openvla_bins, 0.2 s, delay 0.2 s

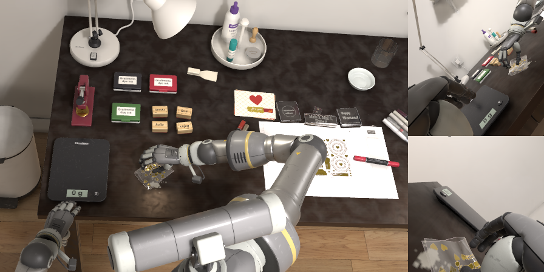R -164 100 1830, -58 44 69, -82 -36 -45, 28, tips 13 23 103, 18 62 105, 3 66 105, -11 63 102, -23 65 92. L -354 237 1583, -2 22 97, -29 93 -22, 81, tips 13 10 103, 18 -89 104, 3 -89 105, -11 -90 102, -24 -88 86. Camera 2360, 12 -56 -82

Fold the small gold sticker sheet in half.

130 129 129 131 116 111 88 128 131 128 128 127 128 128 127 128 128 125 128 128 123 128 128 128 128 128 128 128 255 128 128 128 128 128 128 128 128 128 128 128 128 128 128 128
